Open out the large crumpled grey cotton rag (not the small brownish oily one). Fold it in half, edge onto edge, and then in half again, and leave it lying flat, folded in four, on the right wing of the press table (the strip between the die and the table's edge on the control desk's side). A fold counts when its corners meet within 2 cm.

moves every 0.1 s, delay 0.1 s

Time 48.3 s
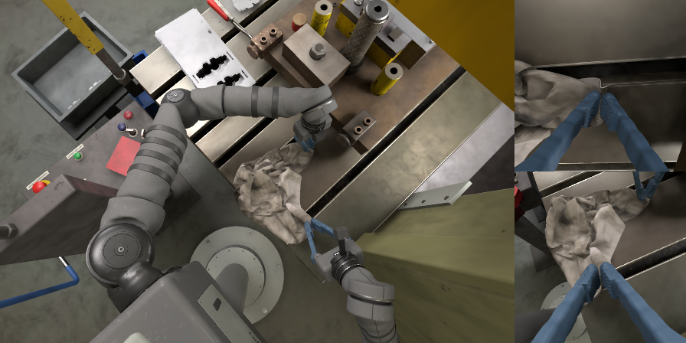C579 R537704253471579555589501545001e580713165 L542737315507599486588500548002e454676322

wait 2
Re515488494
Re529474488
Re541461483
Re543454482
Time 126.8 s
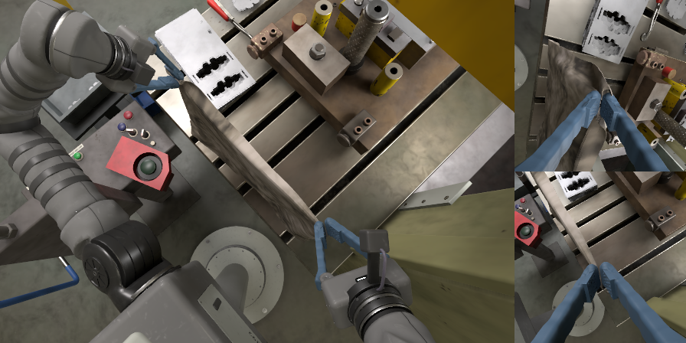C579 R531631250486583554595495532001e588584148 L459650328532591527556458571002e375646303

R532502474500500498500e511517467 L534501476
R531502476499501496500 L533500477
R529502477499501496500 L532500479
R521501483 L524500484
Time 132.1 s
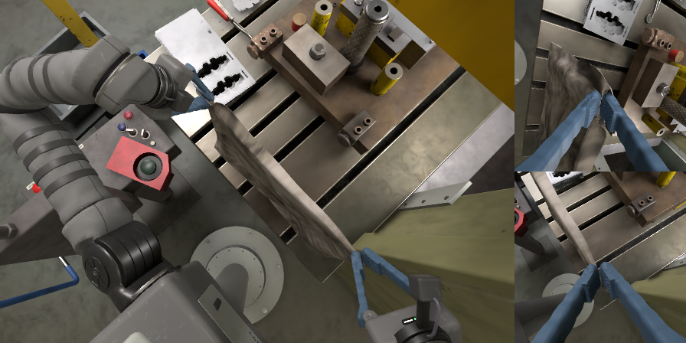C579 R545632238491584554595490531001e593593132 L474651317531591529557458571002e385637311

hold
hold
hold
hold
hold
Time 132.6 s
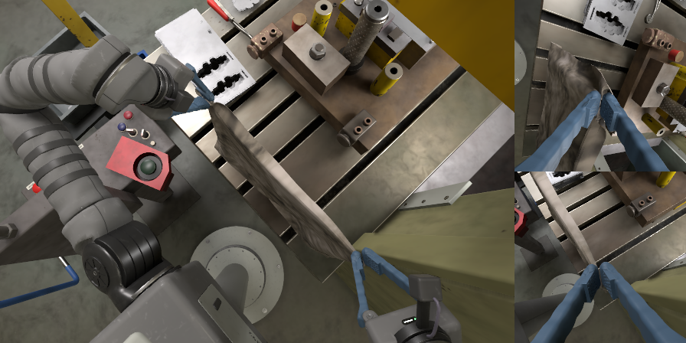C579 R545632238491584554595490531001e593593132 L474651317531591529557458571002e385637311

hold
hold
hold
hold
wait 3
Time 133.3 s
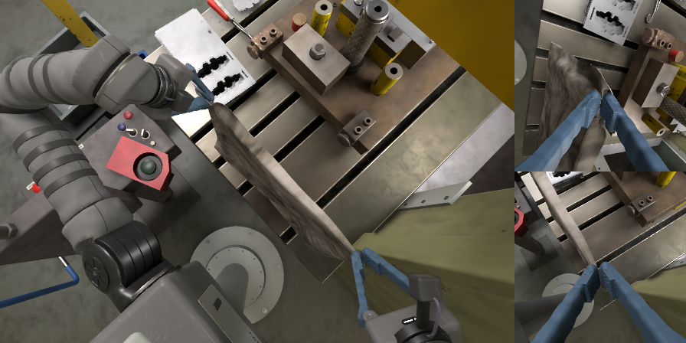C579 R545632238491584554595490531001e593593132 L474651317531591529557458571002e385637311

hold
hold
hold
hold
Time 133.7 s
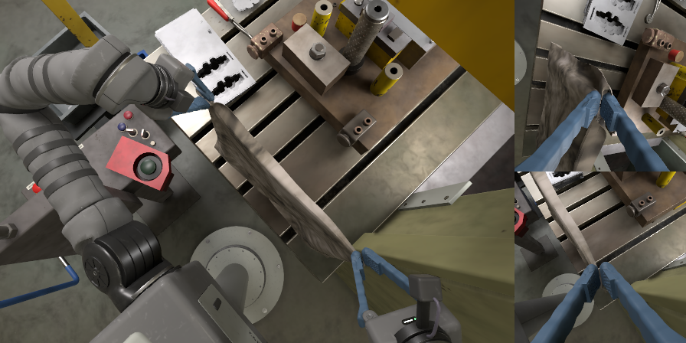C579 R545632238491584554595490531001e593593132 L474651317531591529557458571002e385637311

hold
hold
hold
hold
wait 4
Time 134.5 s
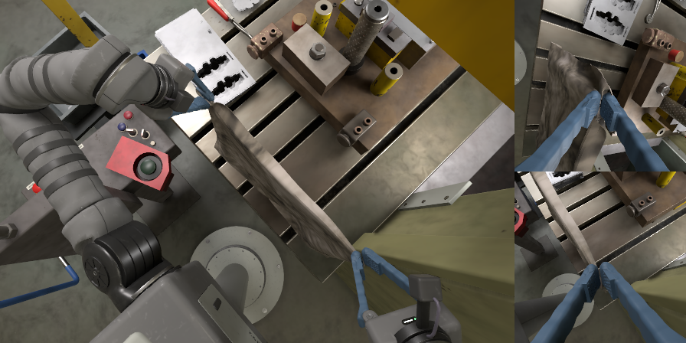C579 R545632238491584554595490531001e593593132 L474651317531591529557458571002e385637311

hold
hold
hold
hold
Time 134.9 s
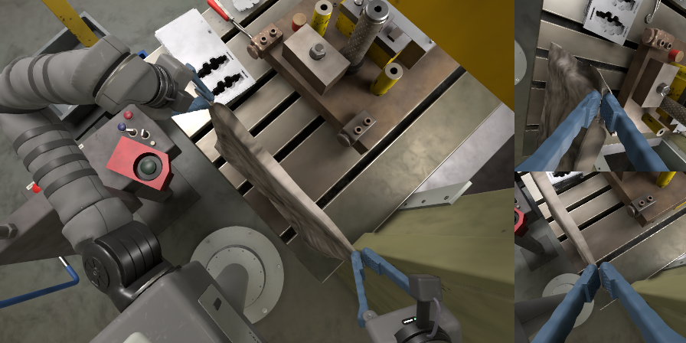C579 R545632238491584554595490531001e593593132 L474651317531591529557458571002e385637311

hold
hold
hold
hold
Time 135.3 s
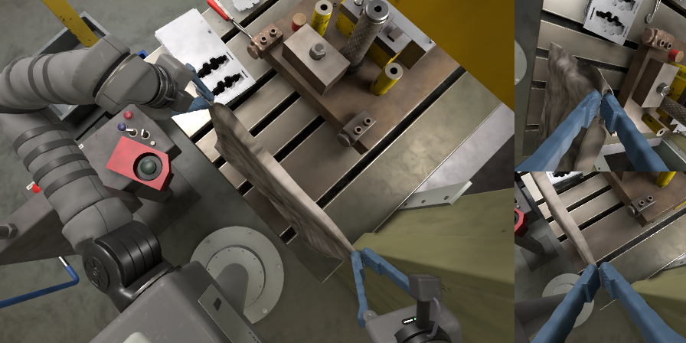C579 R545632238491584554595490531001e593593132 L474651317531591529557458571002e385637311

hold
hold
R502509502499502499500 L502503503500501501500
R505518505498503497500 L504507507500502502500
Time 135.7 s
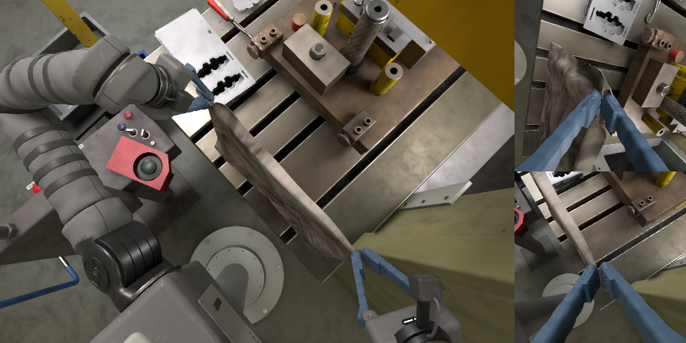C579 R545632238491584554595490531001e593593132 L474651317531591529557458571002e385637311

R508527508498504496500 L507511510
R510531511497504495500e499496515 L509515513500503502500
R514533514495506490500 L512518515
R517533518492508483500 L515522518
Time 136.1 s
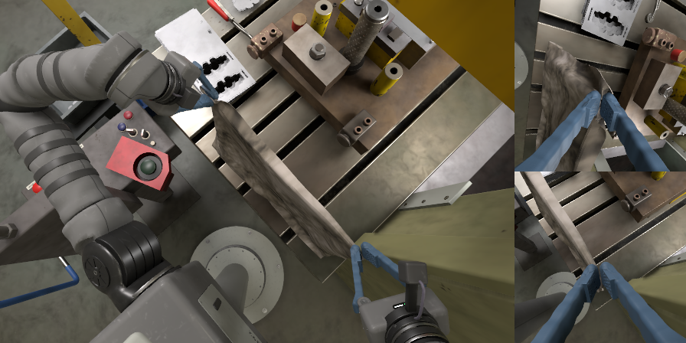C579 R547640241496585552595487527001e594593135 L476654320530591528559460570002e385637311

R520534522490509478500 L519528521501501500500
R523535525489510476500 L523532524501501500500
R526536527488510475500 L525535525
R528536528489510475500e461473568 L527537526e509499506
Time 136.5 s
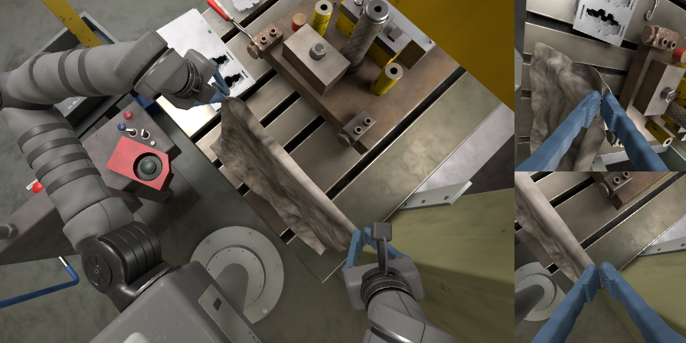C579 R554651248519589542593470521001e588584148 L482662327529592527561460569002e387638313

R528537529491510477500 L528538526
R529538529493509479500 L528538527501501499500
R530539528495509481500 L529539527
R530541529496508482500 L530541528
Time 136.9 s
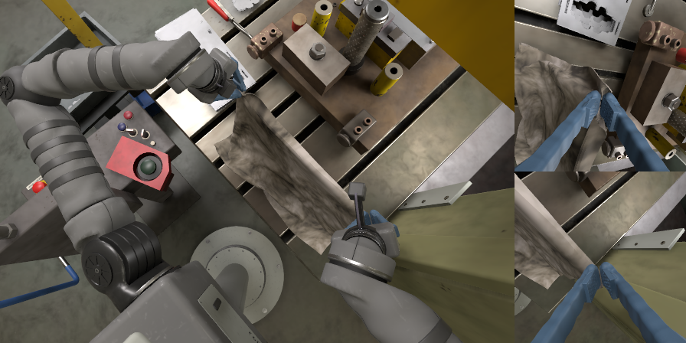C579 R562662256544585529585450516001e578578169 L491674335529592527561460568002e391637315

R530542529497508483500 L531542529
R529541528497507484500 L530541528
R522531521498505488500 L523530521
L513518512
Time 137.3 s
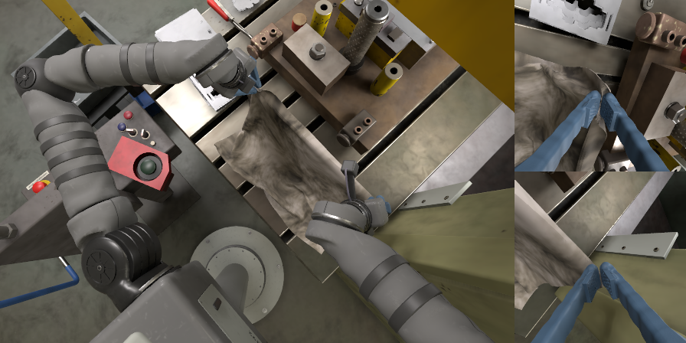C579 R572675265560577521577437512001e570581188 L500687344529592527561460568002e398637319

hold
hold
hold
hold
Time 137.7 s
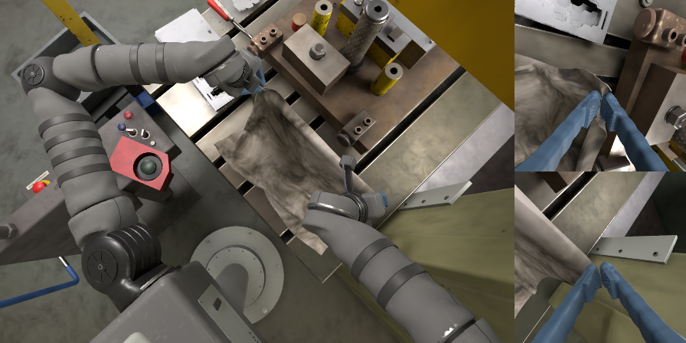C579 R574678267564574520574433511001e568583195 L503690345530591528561459568002e400638320

hold
hold
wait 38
R493504493499498504500 L493502493496500504500
R486509486497497509500 L485504486492500509500
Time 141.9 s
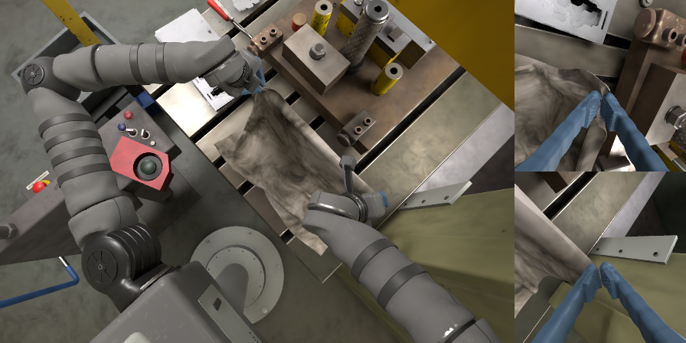C579 R574678267564574520574434511001e568583194 L503690345530591528561459568002e400638320

R480514480496496513500 L479508480488500512500
R478517478496495515500 L476510478487500514500
R477519478496495514500 L476514478485500516500
R477521478496495514500e521509486 L476516478485500517500
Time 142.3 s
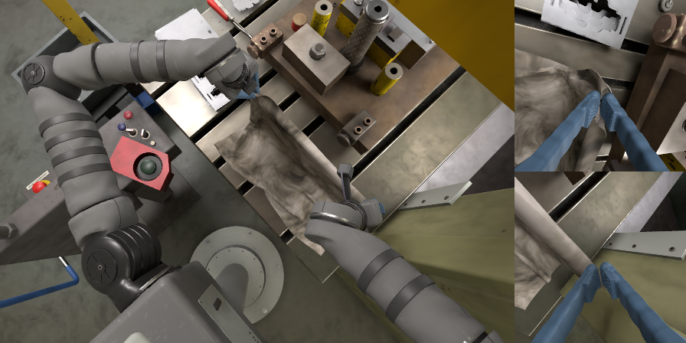C579 R569681262555581520580442516001e573584191 L497692341521596519565472571002e401637320

R477523478496495513500 L477519478484500518500
R477525478497495513500 L476522478484500518500
R477527477497495513500 L477525478483500518500
R478527478497496513500 L478525480484500517500
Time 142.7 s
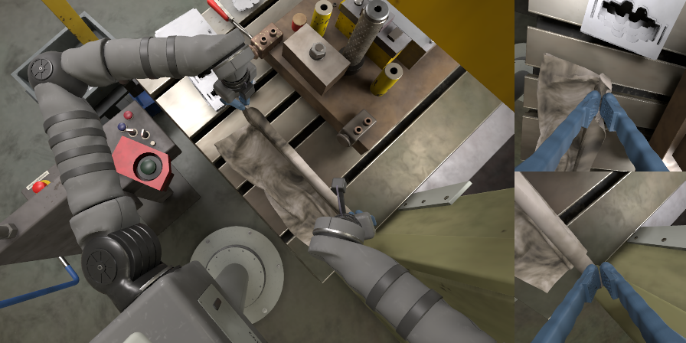C579 R562688256542589519586455522001e579588187 L490697334503600503568496574002e405636322

R484521484497497510500 L485519485488500512500
L491511491
hold
hold
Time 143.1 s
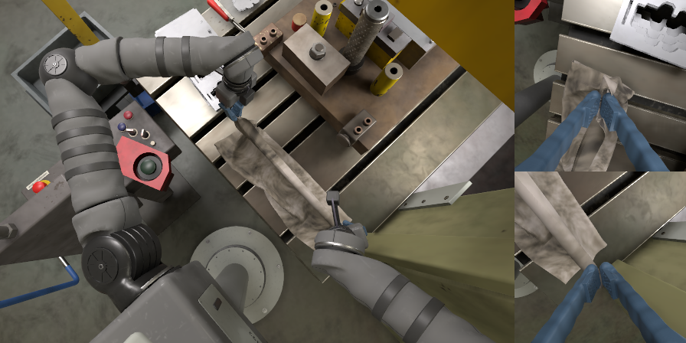C579 R556695250531593518590465527001e585593185 L484704329488599489567516573002e409636323

L500501500500500501500
hold
hold
hold
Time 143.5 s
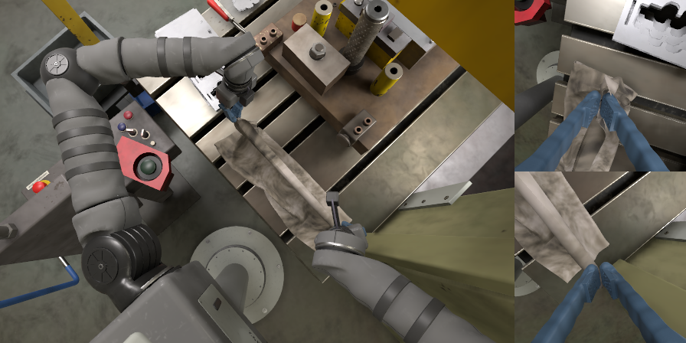C579 R556695250530594518590466527001e585593185 L484704328487598488567517573002e410636324

hold
hold
hold
hold
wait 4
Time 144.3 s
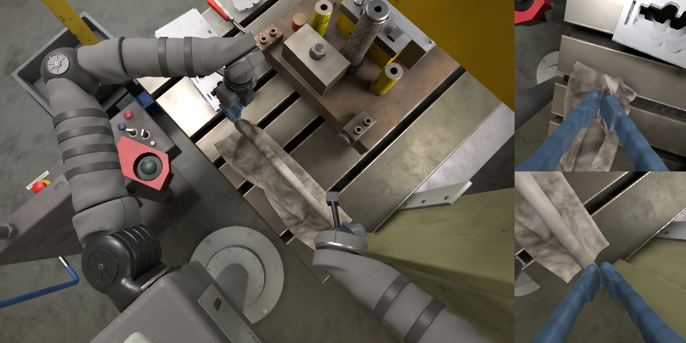C579 R556695250530594518590466527001e585593185 L484704328487598488566517573002e410636324

hold
hold
hold
hold
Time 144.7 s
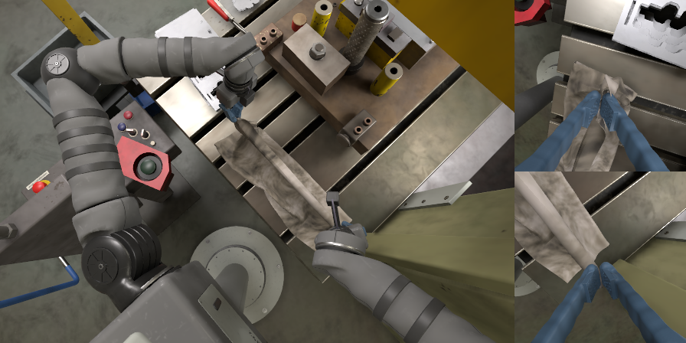C579 R556695250530594518590466527001e585593185 L484704328487598488566517573002e410636324

hold
hold
hold
hold
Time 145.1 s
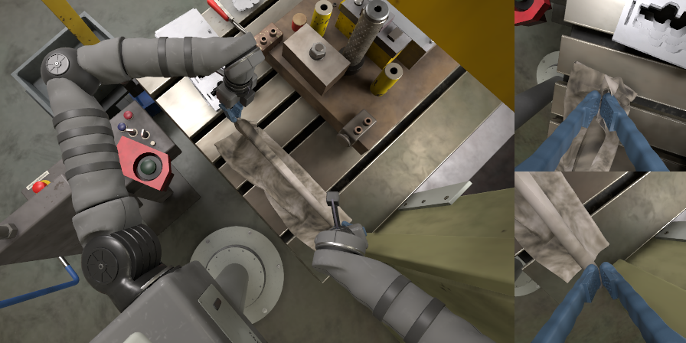C579 R556695250530594518590466527001e585593185 L484704329487598488566517573002e410636324

hold
hold
hold
hold
hold
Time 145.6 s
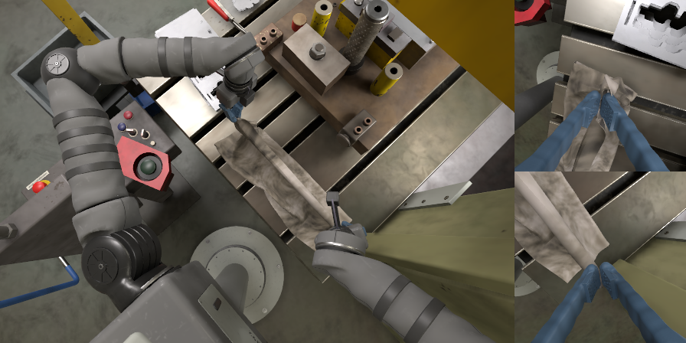C579 R556695250530594518590466527001e585593185 L484704328487598488566517573002e410636324

hold
hold
hold
hold
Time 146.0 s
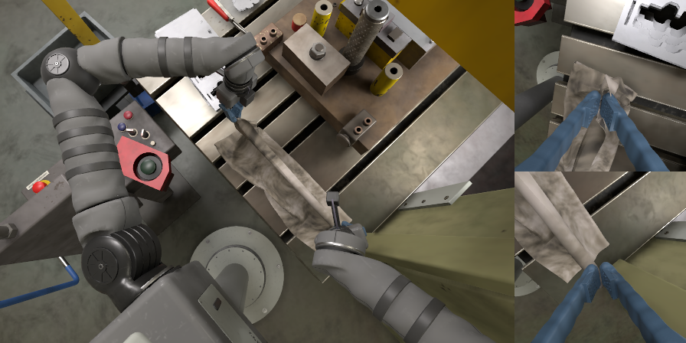C579 R556695250530594518590466527001e585593185 L484704329487598488566517573002e410636324

hold
hold
hold
hold
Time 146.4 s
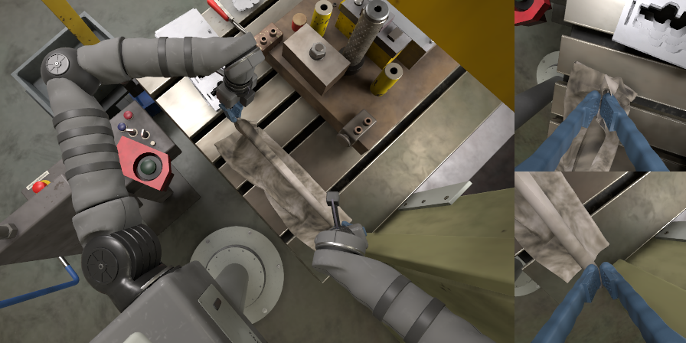C579 R556695250530594518590466527001e585593185 L484704329487598488566517573002e410636324

hold
hold
hold
hold
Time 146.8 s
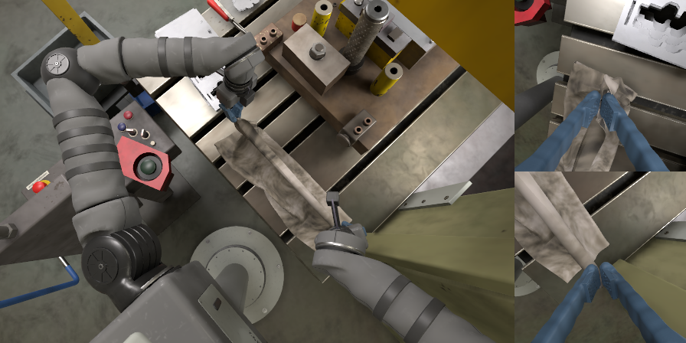C579 R556695250530594518590466527001e585593185 L484704328487598488566517573002e410636324

hold
hold
hold
hold
hold
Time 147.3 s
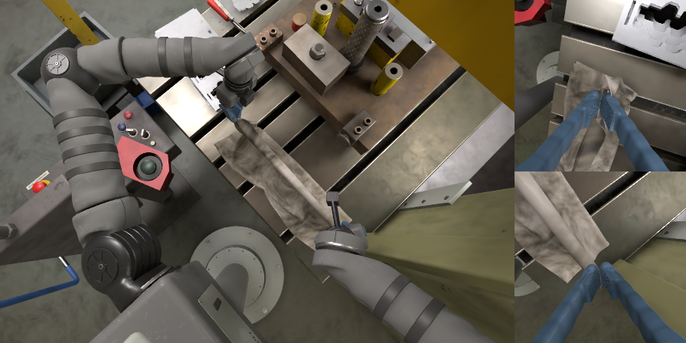C579 R556695250530594518590466527001e585593185 L484704329487598488566517573002e410636324

hold
R504486503502500499500 L504480503504499495500
R508472506504501497500 L508460507509499490500e485489493
R511458508506501496500 L511443509513499486500
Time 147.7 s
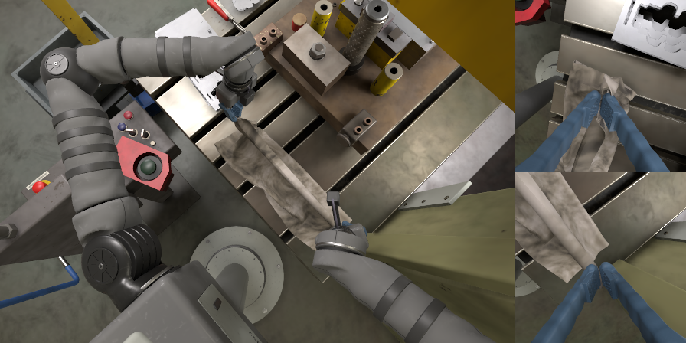C579 R556694250530594518590466527001e585593184 L485702329489599490566515573002e410636324

R510452508507501496500 L511437509514499485500
R509450507507501496500 L509437507514499485500
R507449505506501496500 L507437505514499485500
R505448503505501496500 L504437504513499487500
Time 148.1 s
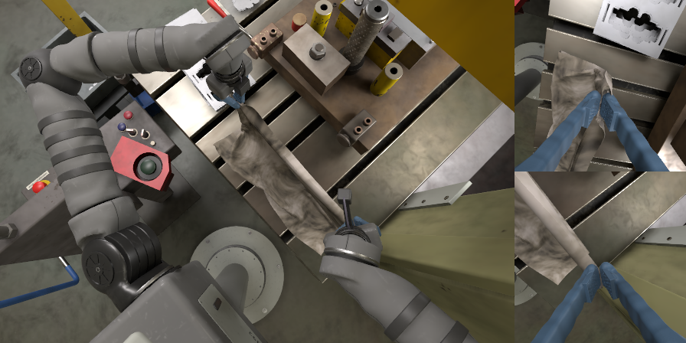C579 R559680253534591525589460523001e584587177 L488683331505600505566493575002e403633321

R503447502504501497500e486477475 L503438503511498490500
R502446501504501498500 L502439501509498492500
R501445499504501498500 L501439500509498493500
R500444499 L500440500509498493500
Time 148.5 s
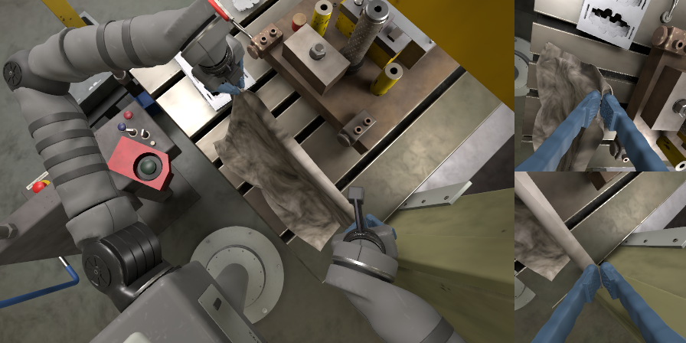C579 R561663253537588529588456520001e580580169 L489664332517597517563476574002e400629318

R500446498503501498500 L499443499508498494500
R500460499 L499459499506498496500
L499476499
hold
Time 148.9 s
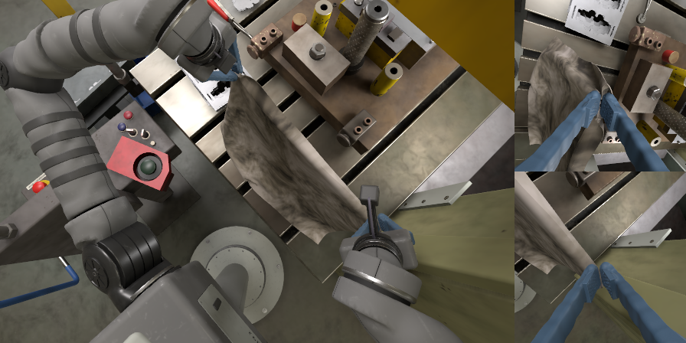C579 R560648253539587531587454518001e577575162 L489648332522594525560467573002e400624317

hold
R500499500
hold
hold
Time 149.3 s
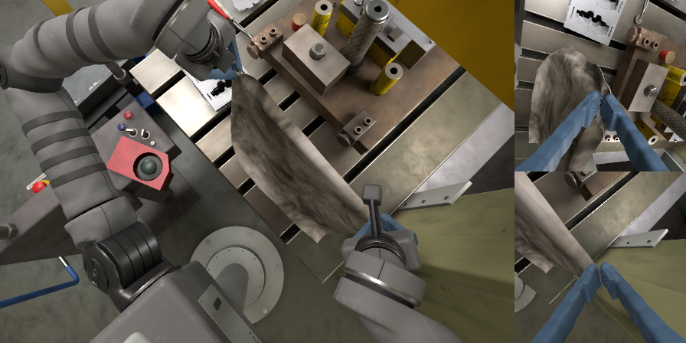C579 R561646253539587531587454518001e576575161 L489646332523594525560466573002e400624317

hold
hold
hold
hold
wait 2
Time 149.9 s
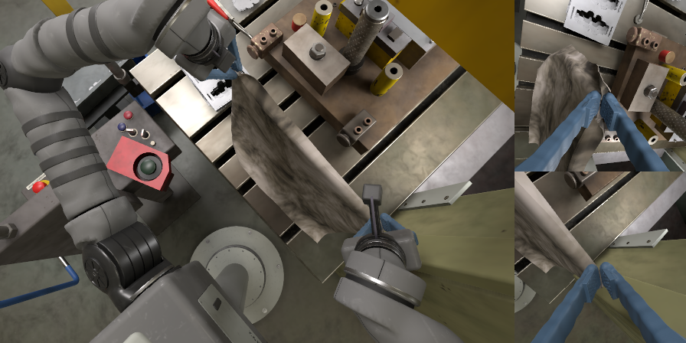C579 R561646253539587531587454518001e576575161 L489646332522594525560466573002e400624317

hold
hold
hold
hold
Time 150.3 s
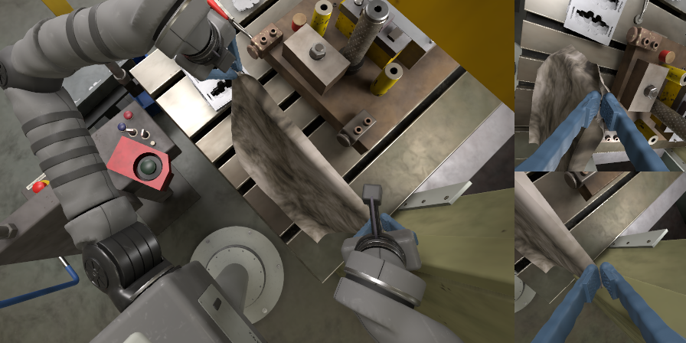C579 R561646253539587531587454518001e576575161 L489646332522594525560466573002e400624317

hold
hold
hold
hold
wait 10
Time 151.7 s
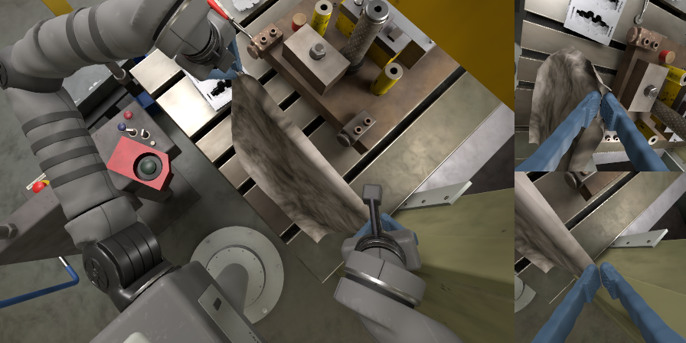C579 R561646253539587531587454518001e576575161 L489646332522594525560466573002e400624317

hold
hold
hold
hold
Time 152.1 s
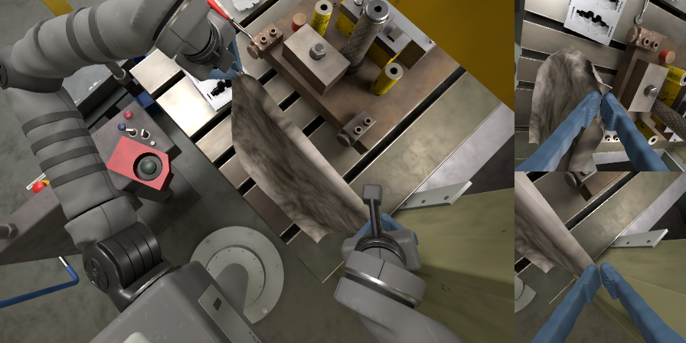C579 R561646253539587531587454518001e576575161 L489646332522594525560466573002e400624317

hold
hold
hold
hold
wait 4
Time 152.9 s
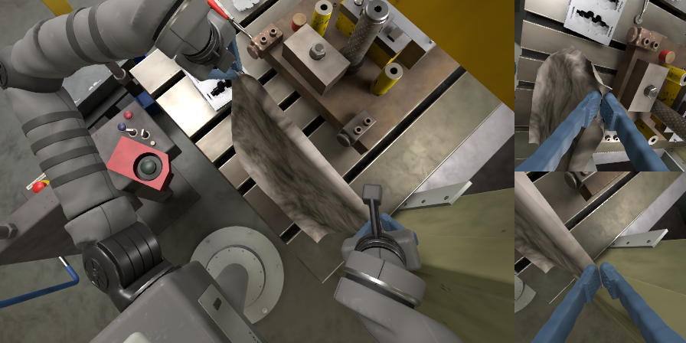C579 R561646253539587531587454518001e576575161 L489646332522594525560466573002e400624317

hold
hold
hold
hold
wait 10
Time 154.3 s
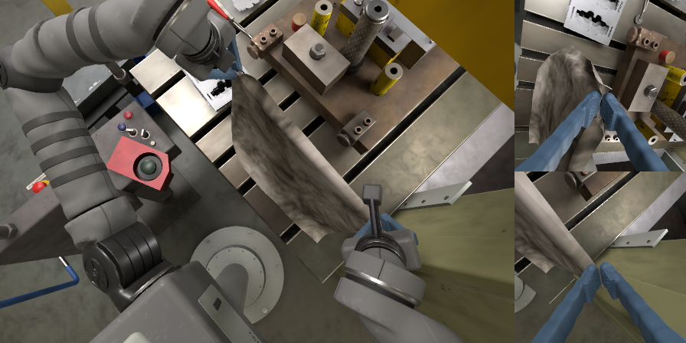C579 R561646253539587531587454518001e576575161 L489646332522594525560466573002e400624317

hold
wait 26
R500520503e501503509 L507521503498501502500
R500540506499500499500e504508520 L514541505495501504500
R499556509e505512530 L518559504493502506500
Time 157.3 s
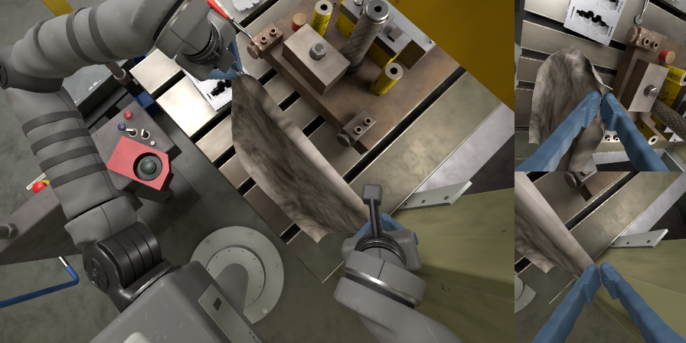C579 R561647253539586531587454517001e576575162 L489647332522594525560466573002e400624317

R498560509498499498500e505514535 L518564500492502506500e512512508
R496556507e504514534 L514564495492502506500e511512507
R496551506498499498500 L511563490492503506500
R495545504499499499500 L505562483491504507500
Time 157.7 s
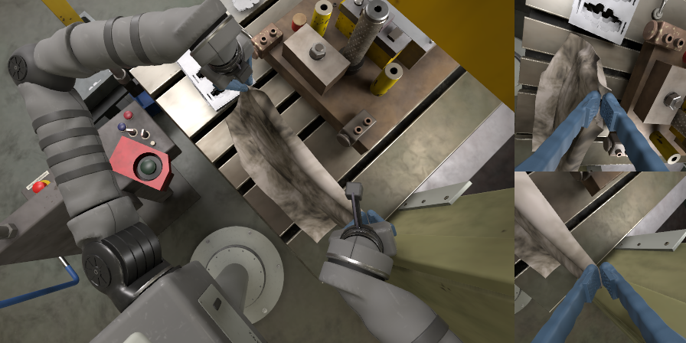C579 R560664256541586530586453519001e578579171 L494665333516597517563476574002e404627320

R493541502500498500500 L498561475491505508500
R490537499501498500500 L490559465490506509500
R489533498502497500500 L484557459490506510500
R489530498 L484555458490506510500
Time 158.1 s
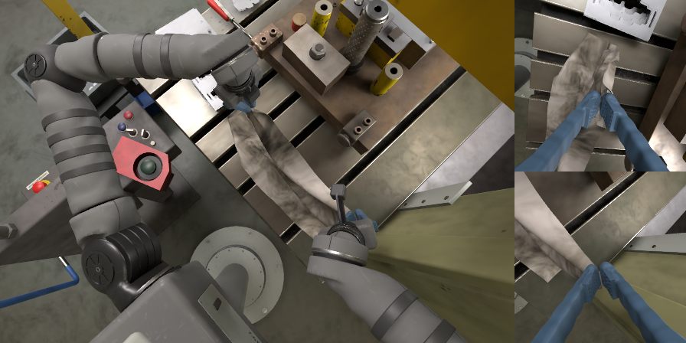C579 R558678257541586530586452520001e578583180 L495685326508599508568489572002e407632322

R490527499502497500500 L489554462491506509500
R493525500 L508554477496507504500
R494522502 L527554495502508498500
R496518502 L548551514507508493500e535511511
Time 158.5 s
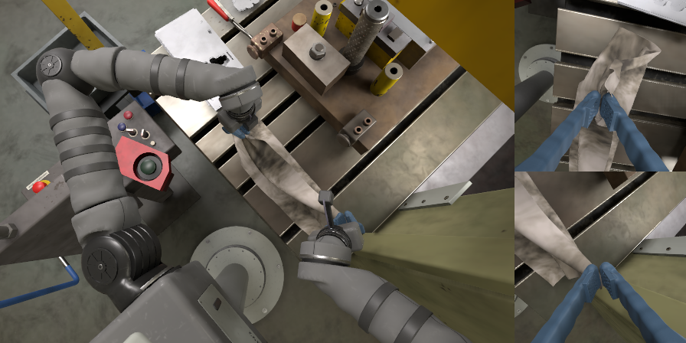C579 R555687256541585532585451522001e579586185 L491702315498600499573502568002e409636323

R497514502 L561545528509508490500
R498509501 L570535539509508491500
L572526546508508492500
L567520546507508493500
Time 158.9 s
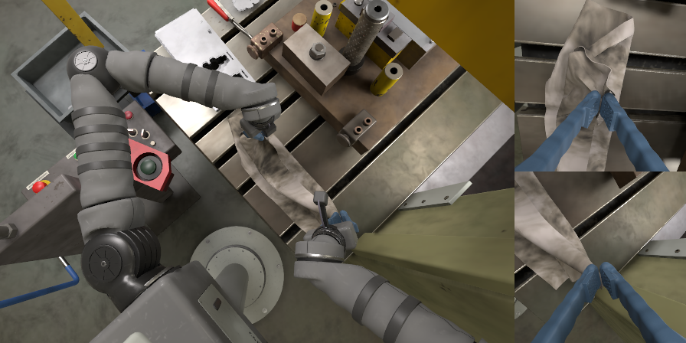C579 R554692257540585533585451522001e579589189 L507717320505600505578493562002e422640327

L556518540506508495500
L537524526502506498500
L518530511498504502500
L501535498493502507500
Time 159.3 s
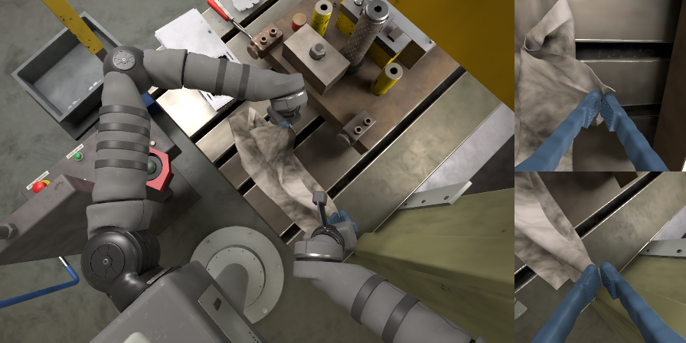C579 R554692257540585533585452522001e579589189 L526723332510599510583486554002e437643329

L491533491491501510510
L490524491492500509508
hold
hold
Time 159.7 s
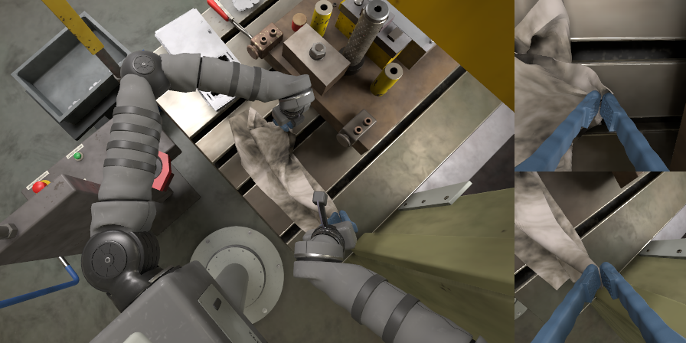C579 R554692257540585533585452522001e579589189 L525734331502600502584497554002e443647329

hold
hold
L500500500500500500511
L500499500
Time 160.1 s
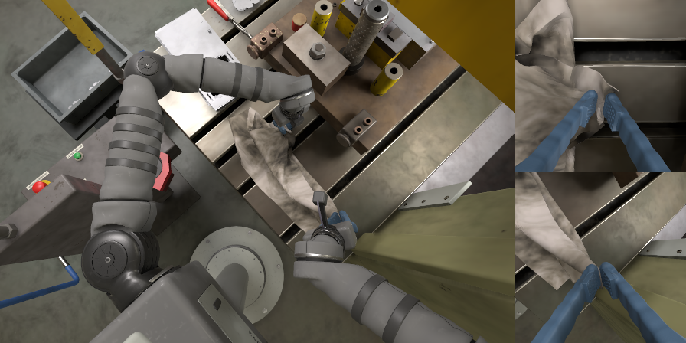C579 R554692257540585533585452522001e579589189 L524735331500600500584500554009e444647329

L500498500500500500518
L500497500
L500496500500500500507
L500494500
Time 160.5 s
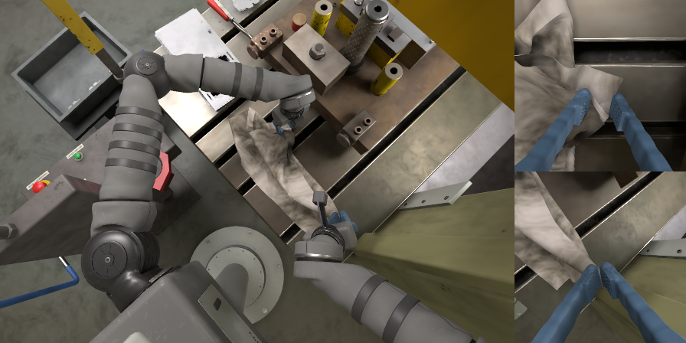C579 R554692257540585533585452522001e579589189 L524734331500600500584500554032e444647329

L500491500
L496483501500500500503
L492472501500500500506
L485457502
